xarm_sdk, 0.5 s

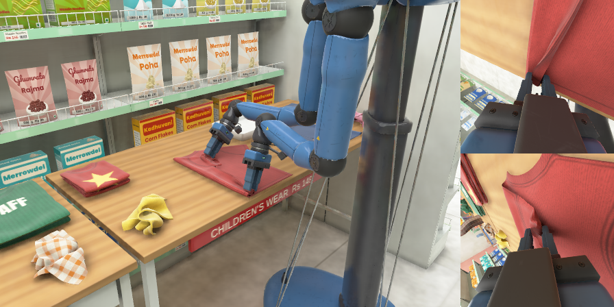R 472 -273 831, 48 52 -70, -48 -52 -71, 22. L 301 3 827, 23 36 -91, -61 -67 -42, 23. Base. Camera 295 1164 1454, 6 -92 -40, -100 -6 -1
right.set_servo_cartesian([472.5, -273.2, 831.5, -134.8, 0.0, -42.7])
right.set_gripper_position(200)
left.set_servo_cartesian([301.3, 2.6, 827.2, -155.2, 3.9, -40.8])
left.set_gripper_position(206)
base.move(0.0, 0.0, 0.0)

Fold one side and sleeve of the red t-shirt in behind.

right.set_servo_cartesian([467.5, -280.8, 830.7, -142.6, 0.0, -42.7])
right.set_gripper_position(290)
left.set_servo_cartesian([297.7, -2.0, 826.3, -160.4, 1.7, -42.1])
left.set_gripper_position(296)
base.move(0.1, 0.1, 0.0)
